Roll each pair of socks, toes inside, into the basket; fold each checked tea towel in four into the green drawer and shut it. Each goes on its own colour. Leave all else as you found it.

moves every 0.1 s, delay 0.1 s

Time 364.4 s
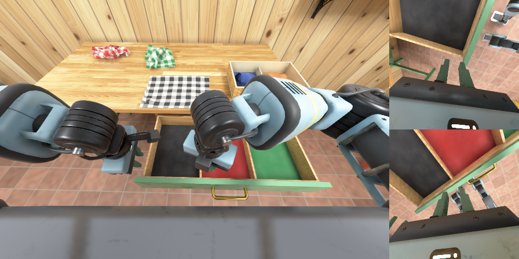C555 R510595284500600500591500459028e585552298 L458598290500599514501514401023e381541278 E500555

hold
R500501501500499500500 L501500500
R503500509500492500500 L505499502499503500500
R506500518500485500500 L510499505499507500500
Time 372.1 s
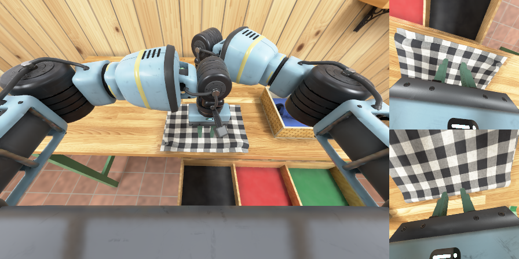C555 R511597356500600500400500499030e566544302 L512596312500600499400500499029e435541302 E500555

hold
hold
hold
hold
R501511501500501500500 L499511500500501500500
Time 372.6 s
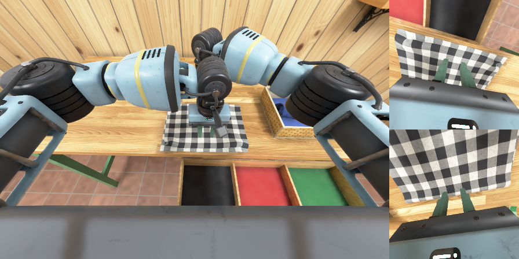C555 R511597356500600500400500499030e566544301 L512596312500600499400500499029e435541302 E500555

R502521501500502500500 L498522500500502500500
R502524500500503501500 L498524500500502500500
R501520500500502501505 L498519500501502500505
R501517500500501500500 L499517499
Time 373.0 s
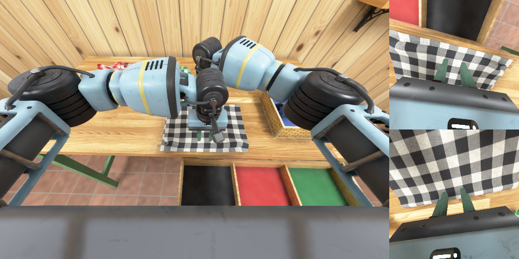C555 R512604356499600500400499502030e566547301 L511603312500600500400500501029e435545301 E500555

R500513500501500500497 L500513500
R500508500 L500507500
R500503500500500500500
L500500500
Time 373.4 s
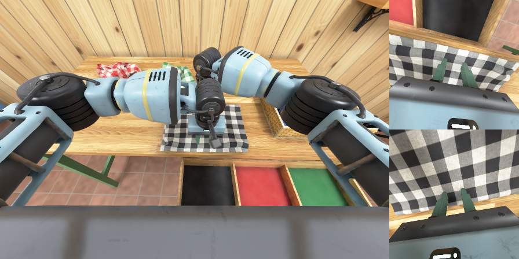C555 R512610356499600500400499502032e566551301 L511609312500600500400500503034e435548301 E500555

L500500500500500500503
hold
L500500500500500500494
hold
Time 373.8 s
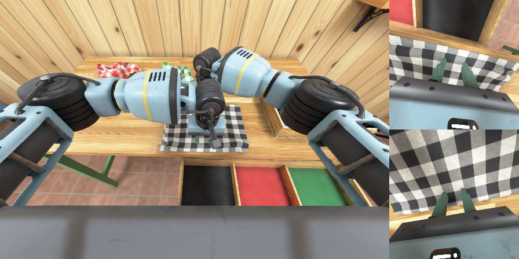C555 R512610356499600500400499502032e566551301 L511609312500600500400500503037e435548301 E500555

hold
hold
R500501500 L500501500
R500502500 L500502500
R500503500 L500503500
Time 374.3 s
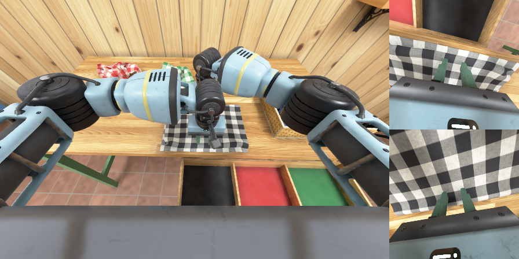C555 R512610356499600500400499502032e566551301 L511609312500600500400500503031e435548301 E500555

R500504500 L500503500
R500504500 L500503500
R500503500 L500503501
R500504500500500500496 L500503501500500500497
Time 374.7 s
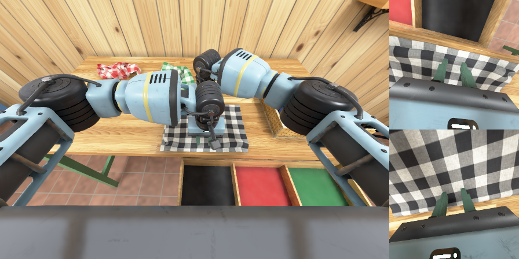C555 R512611356499600500400499502032e566551301 L511610312500600500400500503031e435549301 E500555

L500504500500500500506
L500504500500500500490
hold
R500504500499500500496 L500504500500500500506
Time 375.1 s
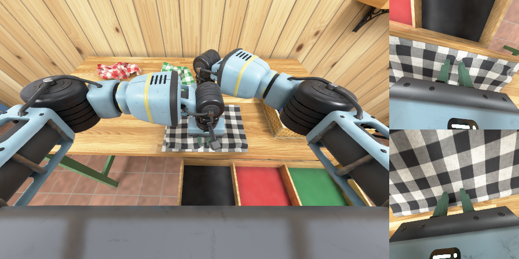C555 R512611356499600501400499502028e566551301 L511611312500600500400500503019e435549301 E500555

L500503500
R500504500500500500500
hold
R500504500500500500496 L499503501499500500496
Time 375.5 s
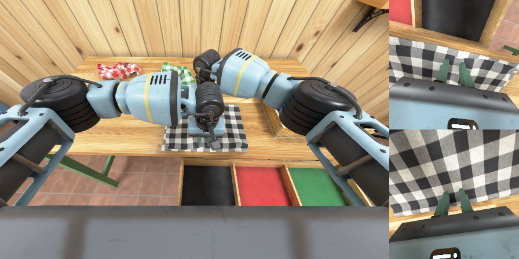C555 R512611356499600500400499502025e566551301 L511611312500600501400500503025e435549301 E500555

hold
R500503500
hold
R500504500500500500496 L500503500500500500496
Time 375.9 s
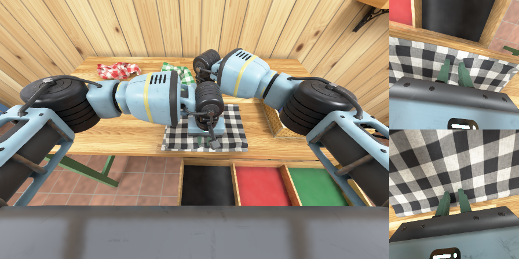C555 R512611356500600501400499502021e566551301 L511611312500600500400500503021e435549301 E500555

hold
hold
hold
R500504500499500500496 L500503500500500500496
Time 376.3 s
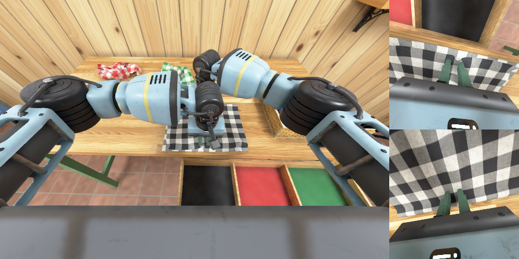C555 R512611356500600501400500502018e566551301 L511611312500600500400500503018e435549301 E500555

hold
R501503500
hold
R501504500500500500496 L500504500500499500495
L500503500
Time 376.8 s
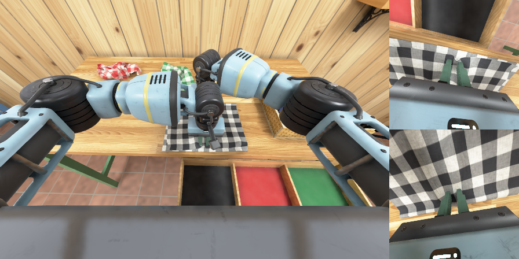C555 R512611356499600500400499502015e566551301 L511611312500600500400500503015e435549301 E500555

hold
hold
R500504500499500500497 L500503500500500500496
R500504500500500500497
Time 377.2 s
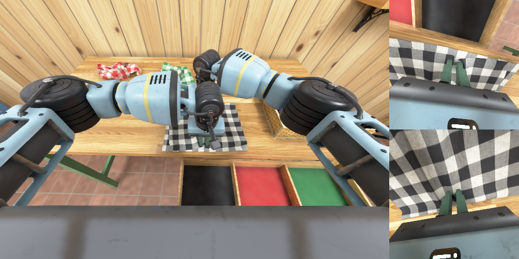C555 R512611356499600500400499502008e566551301 L511611312500600500400500502010e435549301 E500555

R500504501500500500500
L500504500
R500504500500500500497 L500503500500500500496
hold
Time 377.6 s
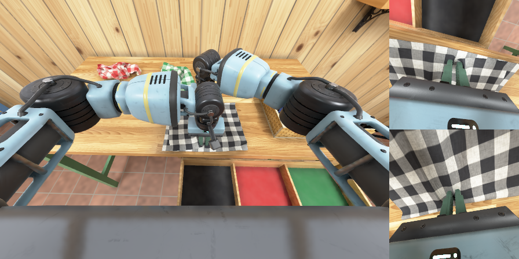C555 R512611356500600500400500503003e566551301 L511611312500600500400500502009e435549301 E500555

R501503501499500500505
L500504500
R500504501500500500495
L500503500
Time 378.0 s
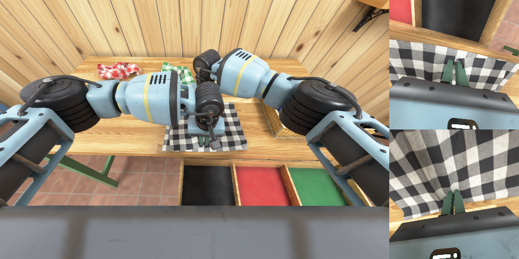C555 R512611356499600500400499503004e566551301 L511611312500600500400500502009e435549301 E500555

hold
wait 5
R501503501500500500515 L500503500499500500505
R501502501500500500508
L500502499
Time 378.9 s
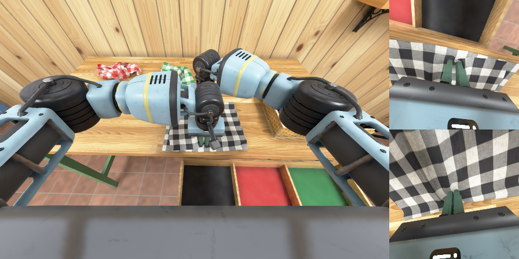C555 R512611356499600500400499503007e566551301 L511611312500600500400500502014e435549301 E500555

hold
R500502500500500500497 L500501500
hold
R500502500500500500511 L500501500500500500505
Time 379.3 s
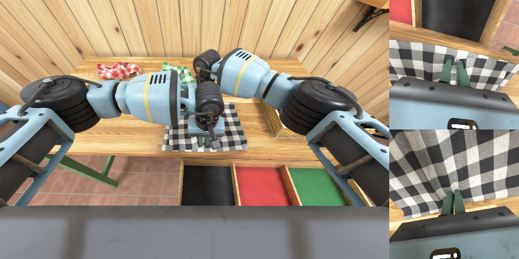C555 R512611356499600500400499503005e566551301 L511611312500600500400500502014e435549301 E500555

hold
hold
L500502500
R501502500500500500507 L500502500500500500506
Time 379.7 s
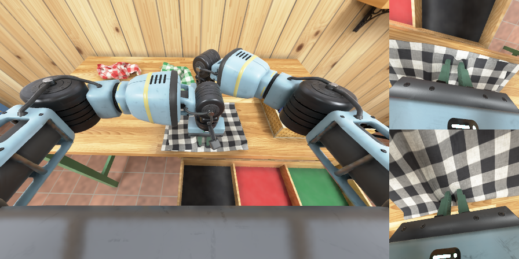C555 R512611356499600500400499503015e566551301 L511611312500600500400500502019e435549301 E500555

hold
hold
hold
R500502501500500500507 L500501500500500500506
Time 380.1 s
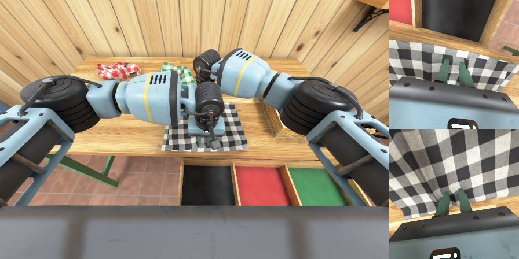C555 R512611356499600500400499503022e566551301 L511611312500600500400500502024e435549301 E500555

hold
R501502500
hold
R501502500500500500507 L499502500500500500506
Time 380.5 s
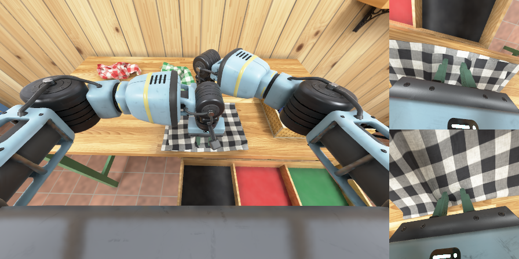C555 R512611356499600500400499502029e566551301 L511611312500600500400500502030e435549301 E500555

hold
L499501500
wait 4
R500495500 L500496500500501501500
R500488500 L500490499
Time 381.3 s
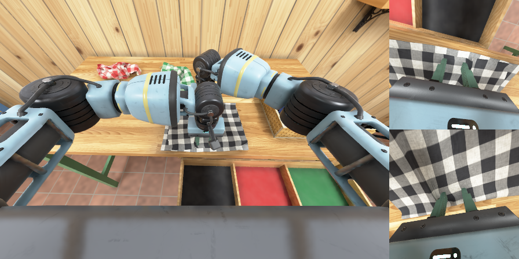C555 R512611356499600500400499502036e566551301 L511611312500600500400500502036e435549301 E500555

R500484503501500500500 L501487497501500501500
R501484505502500499503 L501487494503500500503
R501484508504500499500 L500487491504500500503
R500485510505500500495 L499488491505500500495
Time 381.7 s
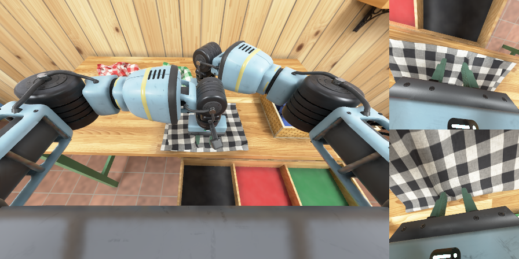C555 R512605357500600502400500502039e566548301 L511606310499600502400499503039e435546301 E500555

R500491507504500500500 L500493494
L500498498501500500500
hold
hold
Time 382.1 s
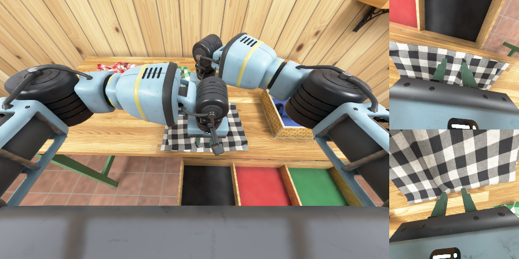C555 R512601360500600507400500502034e567546301 L511603308500600507400499503034e434544301 E500555

hold
hold
R500507500499500500500 L501505499
R500513500498500500500 L502510498500499500500
R500516500 L502512498
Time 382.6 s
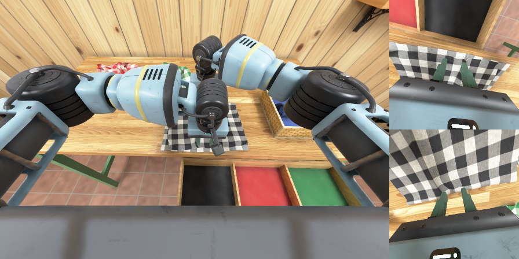C555 R512603360500600506400500502034e566546301 L511604308499600507400499503034e434544301 E500555

R501515500499500501500 L501511499
R502514500498500501500 L501510498500499499500
R502513500 L501509498
R501508500 L500506499
